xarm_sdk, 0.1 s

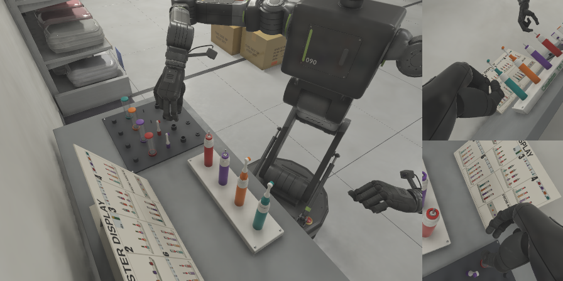R 463 -296 209, 0 1 -100, 94 33 0, 28, tips 15 25 124, 23 68 125, 6 68 125, -10 40 66, -21 39 59. L 387 249 118, 55 -57 -61, -25 58 -77, 0, tips 35 -65 102, 21 -42 64, 6 -40 64, -10 -38 59, -22 -37 55. Base. Camera 916 159 741, -57 -40 -72, -59 80 2
right.set_servo_cartesian([463.4, -296.0, 209.0, -180.0, -0.4, 109.2])
right.set_gripper_position(249)
right.move_thumb(14.7, 25.1, 124.3)
right.move_index(23.4, 68.2, 125.4)
right.move_middle(6.4, 68.3, 125.0)
right.move_ring(-9.9, 40.3, 65.8)
right.move_little(-21.0, 38.6, 59.5)
left.set_servo_cartesian([387.0, 249.0, 117.8, -128.2, 10.5, -144.2])
left.set_gripper_position(0)
left.move_thumb(34.7, -65.1, 102.2)
left.move_index(20.7, -42.2, 63.7)
left.move_middle(5.8, -39.8, 64.2)
left.move_ring(-9.9, -37.7, 58.8)
left.move_little(-22.1, -37.4, 54.9)
base.move(0.0, 0.0, 0.0)

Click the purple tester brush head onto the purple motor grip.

right.set_servo_cartesian([456.0, -338.3, 181.0, -179.9, -0.4, 109.1])
right.move_thumb(15.3, 24.5, 124.5)
right.move_index(23.4, 67.3, 125.4)
right.move_middle(6.4, 68.1, 124.9)
right.move_ring(-9.9, 40.4, 65.7)
right.move_little(-21.1, 39.0, 59.1)
left.set_servo_cartesian([387.3, 249.1, 117.6, -128.2, 10.5, -144.1])
left.move_thumb(34.7, -64.9, 101.4)
left.move_middle(5.8, -39.8, 64.1)
left.move_ring(-10.0, -37.7, 58.7)
left.move_little(-21.7, -37.1, 54.9)
base.move(-0.1, -0.1, 0.0)
